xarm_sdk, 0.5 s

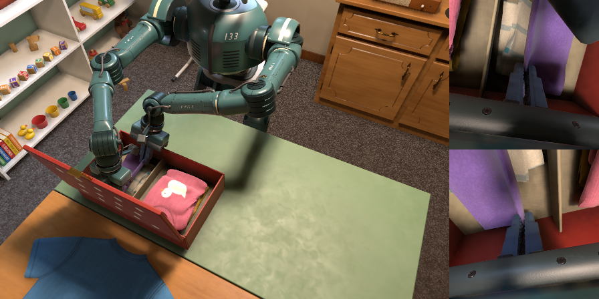R 648 -94 50, 18 0 -98, 9 100 2, 5. L 502 -84 52, 38 -16 -91, -7 -99 15, 5. Base. Camera 995 417 946, -56 -25 -79, -39 92 -1
right.set_servo_cartesian([648.3, -93.9, 49.9, 178.9, 10.3, 174.9])
right.set_gripper_position(37)
left.set_servo_cartesian([502.0, -84.3, 51.6, 170.9, -22.9, -0.7])
left.set_gripper_position(37)
base.move(0.0, 0.0, 0.0)

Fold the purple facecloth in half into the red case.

right.set_servo_cartesian([648.7, -88.4, 45.0, 178.9, 10.4, 175.0])
right.set_gripper_position(0)
left.set_servo_cartesian([503.0, -79.2, 47.7, 171.4, -23.1, -0.9])
left.set_gripper_position(33)
base.move(0.0, 0.1, 0.0)
